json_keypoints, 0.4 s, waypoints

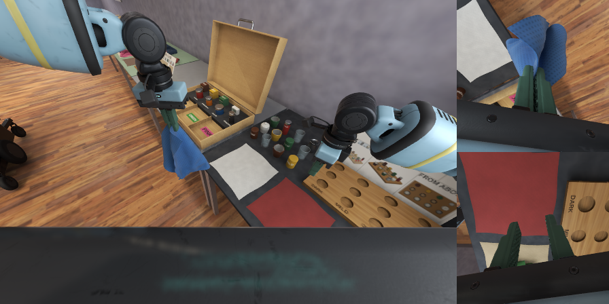R 379 -280 1033, 0 0 -100, 79 -62 0, 33. L 437 159 1157, 0 0 -100, 10 100 0, 2. Base. Head 0 49. Camera 91 0 1438, 66 0 -75, 0 -100 0
{"right": {"points": [379.1, -280.0, 1153.1, 358.5, -263.6, 1033.1, 400.1, -296.5, 1033.2]}, "left": {"points": [436.5, 159.4, 1277.2, 437.8, 169.9, 1157.2, 435.7, 147.9, 1157.3]}, "base": [0.0, 0.0, 0.000], "head": [0.002, 0.851]}

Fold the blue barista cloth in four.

{"right": {"points": [378.3, -281.0, 1153.8, 357.8, -264.7, 1033.8, 399.7, -297.2, 1033.9]}, "left": {"points": [436.7, 160.4, 1278.1, 438.4, 171.5, 1158.0, 436.1, 147.1, 1158.3]}, "base": [0.1, -0.1, 0.001]}
